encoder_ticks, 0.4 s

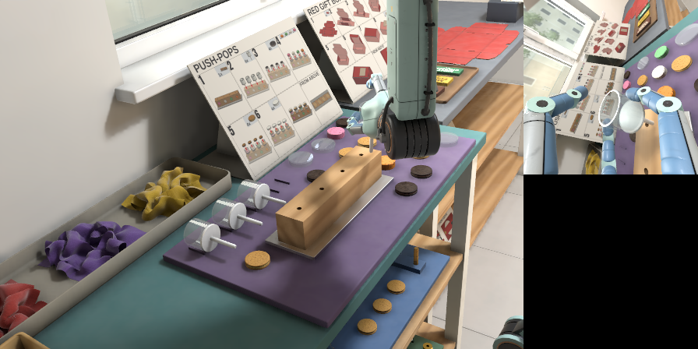R joints -40 37 136 -90 82 -1, 378 25 193, 63 -75 -22, -14 17 -98, 60, tips 0 -45 146, 31 15 146, -32 13 146. Torso joints 280. Base. Camera -99 985 651, 55 -68 -48, -81 -58 -10
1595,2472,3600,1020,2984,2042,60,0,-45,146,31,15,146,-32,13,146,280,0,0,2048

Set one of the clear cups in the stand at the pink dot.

1611,2476,3565,1014,2977,1991,45,0,-46,146,12,13,140,-12,11,141,280,0,0,2048
